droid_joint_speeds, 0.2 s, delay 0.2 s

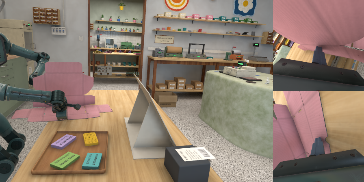R joints 38 56 -46 70 112 -71 -3, 497 -318 816, 13 70 -70, 0 -70 -71, 0. L joints 72 16 -113 108 -12 -55 39, 451 -108 871, 70 -60 -39, -58 -16 -80, 0. Torso joints 386. Base. Camera 523 -1438 1244, 31 92 -24, 95 -31 5

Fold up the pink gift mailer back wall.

[0.01, 0.00, 0.00, 0.01, 0.00, 0.00, 0.01, 1.00, -0.01, 0.15, -0.04, 0.11, -0.12, 0.02, 0.03, 1.00, -0.004, 0.000, 0.000, 0.00]
